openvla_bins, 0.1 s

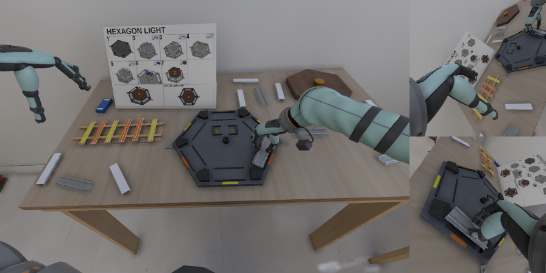R 175 34 568, 11 69 71, -85 -31 43, 13, tips 14 26 104, 18 51 105, 3 52 105. L -260 -67 351, 5 67 74, -38 70 -60, 81, tips 13 10 103, 18 -89 104, 3 -90 105. Base. Head 23 41. Camera 502, -5 -66 -75

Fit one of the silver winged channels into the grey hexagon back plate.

127 128 128 123 134 127 0 128 127 128 128 129 128 128 128 128 128 128 128 128 128 128 255 128 128 128 128 128 128 128 128 128 128 128 128 128 128
